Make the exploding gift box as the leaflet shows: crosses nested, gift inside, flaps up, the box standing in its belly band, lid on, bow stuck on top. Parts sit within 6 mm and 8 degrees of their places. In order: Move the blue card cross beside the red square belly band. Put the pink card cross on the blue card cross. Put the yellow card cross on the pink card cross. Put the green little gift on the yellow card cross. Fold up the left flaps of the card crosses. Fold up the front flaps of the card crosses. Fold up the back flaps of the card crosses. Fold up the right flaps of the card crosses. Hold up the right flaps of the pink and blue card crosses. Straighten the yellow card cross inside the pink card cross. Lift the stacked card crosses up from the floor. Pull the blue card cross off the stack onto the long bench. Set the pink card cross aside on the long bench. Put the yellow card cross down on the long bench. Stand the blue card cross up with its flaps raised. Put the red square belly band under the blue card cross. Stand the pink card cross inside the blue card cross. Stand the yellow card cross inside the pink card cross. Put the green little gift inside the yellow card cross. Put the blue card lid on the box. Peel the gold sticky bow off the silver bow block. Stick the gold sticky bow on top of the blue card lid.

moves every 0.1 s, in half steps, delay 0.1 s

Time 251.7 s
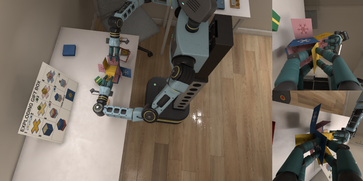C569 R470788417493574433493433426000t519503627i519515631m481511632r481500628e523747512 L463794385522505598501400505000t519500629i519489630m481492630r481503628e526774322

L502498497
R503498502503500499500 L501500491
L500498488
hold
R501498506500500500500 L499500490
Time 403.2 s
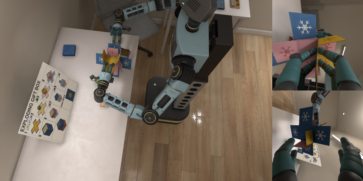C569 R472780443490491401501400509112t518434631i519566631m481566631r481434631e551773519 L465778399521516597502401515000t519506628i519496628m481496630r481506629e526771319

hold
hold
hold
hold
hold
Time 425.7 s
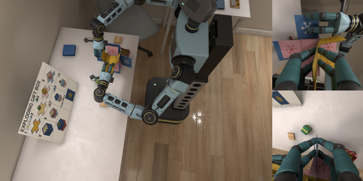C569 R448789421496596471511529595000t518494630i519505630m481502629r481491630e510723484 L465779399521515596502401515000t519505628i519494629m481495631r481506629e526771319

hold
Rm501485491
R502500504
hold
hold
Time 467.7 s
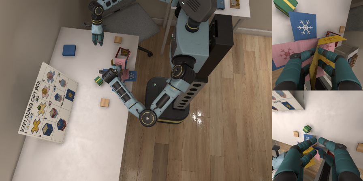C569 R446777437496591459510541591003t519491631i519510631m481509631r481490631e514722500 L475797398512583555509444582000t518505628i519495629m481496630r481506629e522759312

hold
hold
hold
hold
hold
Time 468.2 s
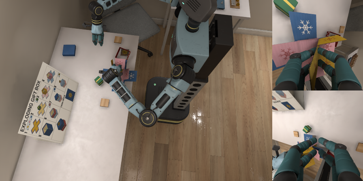C569 R446777437496591459510541591003t519491631i519510631m481509631r481490631e514722500 L475797398512583555509444582000t518505628i519495629m481496630r481506629e522759312

hold
hold
hold
hold
hold
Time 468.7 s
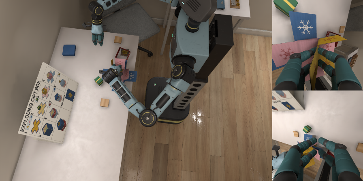C569 R446777437496591459510541591003t519491631i519510631m481509631r481490631e514722500 L475797398512583555509444582000t518505628i519495629m481496630r481506629e522759312

Lt500482489i500529479m500536470
hold
hold
hold
hold
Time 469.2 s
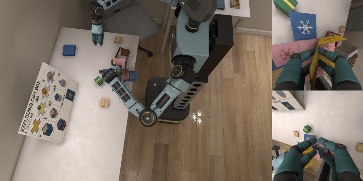C569 R446777437496591459510541591003t519491631i519510631m481509631r481490631e514722500 L475797398512583555509444582000t518505628i519495629m481496630r481506629e522759312

hold
hold
hold
hold
hold
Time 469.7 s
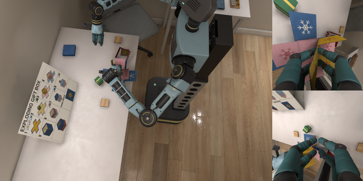C569 R446777437496591459510541591003t519491631i519510631m481509631r481490631e514722500 L475797398512583555509444582000t518505628i519495629m481496630r481506629e522759312

hold
hold
hold
hold
hold
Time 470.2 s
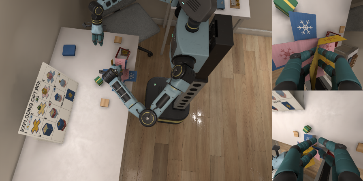C569 R446777437496591459510541591003t519491631i519510631m481509631r481490631e514722500 L475797398512583555509444582000t518505628i519495629m481496630r481506629e522759312

hold
hold
hold
hold
hold
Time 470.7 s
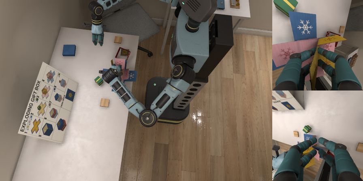C569 R446777437496591459510541591003t519491631i519510631m481509631r481490631e514722500 L475797398512583555509444582000t518505628i519495629m481496630r481506629e522759312

hold
hold
hold
hold
hold
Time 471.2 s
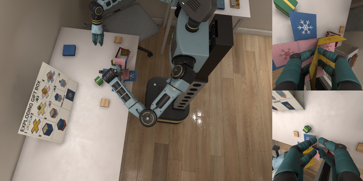C569 R446777437495591459510541591003t519491631i519510631m481509631r481490631e514722500 L475797398512583555509444582000t518505628i519495629m481496630r481506629e522759312

hold
hold
hold
hold
hold
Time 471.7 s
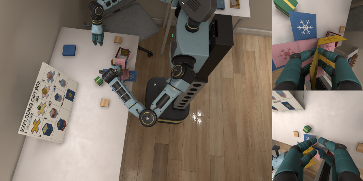C569 R446777437496591459510541591003t519491631i519510631m481509631r481490631e514722500 L475797398512583555509444582000t518505628i519495629m481496630r481506629e522759312

hold
hold
hold
hold
hold
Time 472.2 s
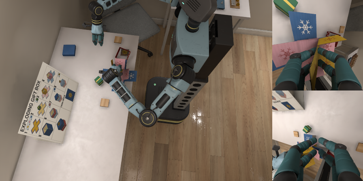C569 R446777437496591459510541591003t519491631i519510631m481509631r481490631e514722500 L475797398512583555509444582000t518505628i519495629m481496630r481506629e522759312

hold
hold
hold
hold
hold
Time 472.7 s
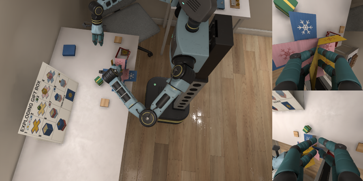C569 R446777437496591459510541591003t519491631i519510631m481509631r481490631e514722500 L475797398512583555509444582000t518505628i519495629m481496630r481506629e522759312

hold
hold
hold
hold
R504498501
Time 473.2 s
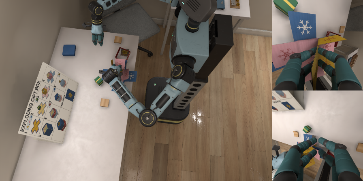C569 R446777437496591459510541591003t519491631i519510631m481509631r481490631e514722500 L475797398512582555509444582000t518505628i519495629m481496630r481506629e522759312

hold
hold
R504500501503500499500
R507502497 L502500504497500501500
R508506495 L503500507
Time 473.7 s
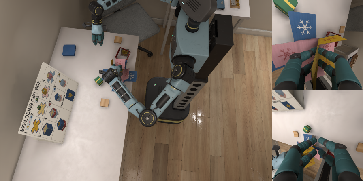C569 R446777437496592460510540591003t519491631i519510631m481509631r481490631e514722500 L475797398512583555509444582000t518505628i519495629m481496630r481506629e522759312

R509508494502500501500 L503500509494500501500
R509510494502500501500 L503500509493500500500
R510510492503500499500 L503500509492500502500
R512510493503500499500 L503500509493500500500
R513510492503500499500 L503500509494500501500
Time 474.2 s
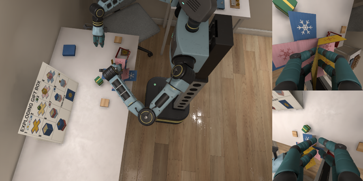C569 R448779436496592462510539592003t519491631i519510631m481509631r481490631e514722499 L476797400511585552510447585000t518505628i519495629m481496630r481506629e520759313

R512510493 L502500508494500501500
R510510492502500501500 L503500507494500501500
R509510494503500499500 L503500509493500500500
R510508492 L503500509493500500500
R512508493503500499500 L503500509492500502500
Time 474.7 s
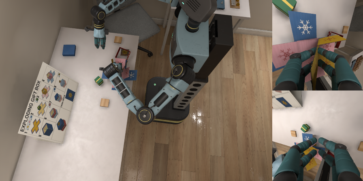C569 R449781434496593463510537592003t519491631i519510631m481509631r481490631e514722499 L476797401511587548510451587000t518505628i519495629m481496630r481506629e519759315

R512510493 L503500509
R512510493503500499500 L503500509494500501500
R512510493503500499500 L502500508494500501500
R510510492 L502500508493500500500
R510510492503500502500 L502500508493500500500
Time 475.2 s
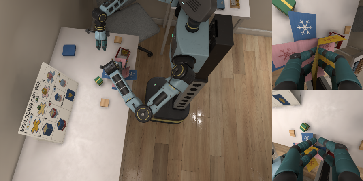C569 R451783432496594465510535593003t519491631i519510631m481509631r481490631e513722498 L476798403511589544510455589000t518505628i519495629m481496630r481506629e517759318

R510510492 L503500509493500500500
R510508492 L502500508494500501500
R509508494503500499500 L503500509493500503500
R509510494 L503502509494500501500
R510510492503500499500 L505504508493500500500i500528480r500467475
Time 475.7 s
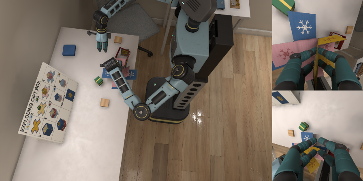C569 R452785431496594467510534594003t519491631i519510631m481509631r481490631e513723498 L476798405510591540510460591000t518505628i519495629m481496630r481506629e515759320

R508512491503500499500 L502502508494500501500
R510510492 L502500508494500501500
R510510492503500499500 L503500509494500501500
R512508493 L503500509493500500500
R509508494503500499500 L505502508493500500500
